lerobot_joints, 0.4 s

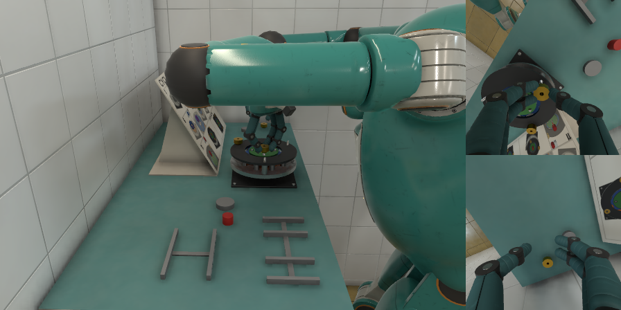R joints 73 67 -58 87 84 -86 30, 532 -322 69, 3 2 -100, 100 9 3, 36, tips 0 -27 145, 12 26 146, -12 26 147. L joints 92 48 -69 124 -95 88 158, 363 52 118, 7 -7 -100, 45 89 -3, 14, tips 0 16 144, 12 -15 146, -12 -16 145. Torso joints 463. Base. Camera 41 829 452, 43 -81 -39, -89 -46 0
{"right_j1.pos": 73.3, "right_j2.pos": 67.1, "right_j3.pos": -57.5, "right_j4.pos": 87.3, "right_j5.pos": 84.4, "right_j6.pos": -86.1, "right_j7.pos": 30.4, "right_grip.pos": 29, "right_thumb_x.pos": 0.0, "right_thumb_y.pos": -27.3, "right_thumb_z.pos": 145.1, "right_index_x.pos": 11.5, "right_index_y.pos": 26.0, "right_index_z.pos": 146.5, "right_middle_x.pos": -11.5, "right_middle_y.pos": 25.8, "right_middle_z.pos": 146.7, "left_j1.pos": 91.8, "left_j2.pos": 48.3, "left_j3.pos": -68.9, "left_j4.pos": 123.9, "left_j5.pos": -95.0, "left_j6.pos": 87.6, "left_j7.pos": 158.5, "left_grip.pos": 11, "left_thumb_x.pos": 0.0, "left_thumb_y.pos": 15.8, "left_thumb_z.pos": 144.3, "left_index_x.pos": 11.5, "left_index_y.pos": -15.4, "left_index_z.pos": 145.7, "left_middle_x.pos": -11.5, "left_middle_y.pos": -16.2, "left_middle_z.pos": 145.4, "t1.pos": 462.6, "forward.pos": 0.0, "left.pos": 0.0, "turn_left.pos": 0.0}

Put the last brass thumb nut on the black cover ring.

{"right_j1.pos": 70.1, "right_j2.pos": 68.9, "right_j3.pos": -57.1, "right_j4.pos": 78.7, "right_j5.pos": 84.5, "right_j6.pos": -82.3, "right_j7.pos": 3.3, "right_grip.pos": 28, "right_thumb_x.pos": 0.0, "right_thumb_y.pos": -27.4, "right_thumb_z.pos": 145.1, "right_index_x.pos": 11.5, "right_index_y.pos": 26.1, "right_index_z.pos": 146.4, "right_middle_x.pos": -11.5, "right_middle_y.pos": 25.6, "right_middle_z.pos": 146.6, "left_j1.pos": 90.8, "left_j2.pos": 47.9, "left_j3.pos": -69.4, "left_j4.pos": 124.3, "left_j5.pos": -96.2, "left_j6.pos": 86.9, "left_j7.pos": 159.4, "left_grip.pos": 0, "left_thumb_x.pos": 0.0, "left_thumb_y.pos": -1.1, "left_thumb_z.pos": 136.5, "left_index_x.pos": 11.5, "left_index_y.pos": -1.9, "left_index_z.pos": 140.2, "left_middle_x.pos": -11.5, "left_middle_y.pos": -0.7, "left_middle_z.pos": 138.9, "t1.pos": 462.7, "forward.pos": 0.0, "left.pos": -0.1, "turn_left.pos": 0.0}
